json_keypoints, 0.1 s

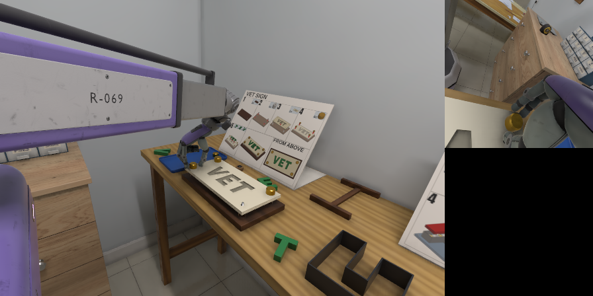R 550 372 67, 1 0 -100, -88 47 -1, 31, tips 15 24 122, 24 71 123, 6 70 123, -8 31 79, -18 32 70. Base. Camera 186 -230 391, 59 73 -36, 78 -62 2
{"arm": {"points": [548.6, 372.0, 186.6, 572.7, 359.9, 66.9, 527.6, 384.0, 66.3], "thumb": [15.2, 24.1, 122.0], "index": [23.9, 70.6, 123.1], "middle": [5.7, 70.0, 122.6], "ring": [-8.4, 31.3, 78.6], "little": [-18.0, 32.3, 70.2]}, "base": [0.0, 0.0, 0.000]}

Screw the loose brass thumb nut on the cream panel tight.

{"arm": {"points": [549.9, 373.3, 186.4, 575.5, 370.4, 66.5, 524.4, 374.0, 66.4], "thumb": [14.9, 24.0, 122.0], "index": [23.9, 71.4, 123.0], "middle": [5.7, 70.1, 122.6], "ring": [-8.4, 31.3, 78.3], "little": [-17.8, 32.9, 70.5]}}
